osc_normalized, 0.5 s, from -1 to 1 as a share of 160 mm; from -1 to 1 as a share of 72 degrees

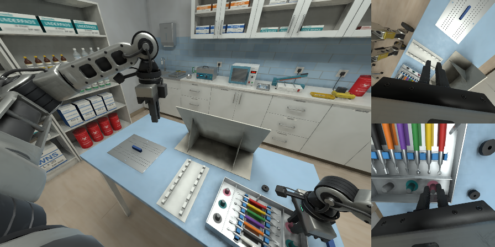R 424 -210 26, 0 0 -100, 99 15 0, 17. L 400 301 321, 0 0 -100, 94 34 0, 14. Base. Camera 118 41 538, 74 38 -55, 46 -89 0

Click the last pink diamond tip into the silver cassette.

[0.000, -0.001, -0.003, 0.000, 0.000, 0.000, 0.82, 0.000, 0.000, 0.000, 0.000, 0.000, 0.000, 0.75, 0.000, 0.000, 0.000]
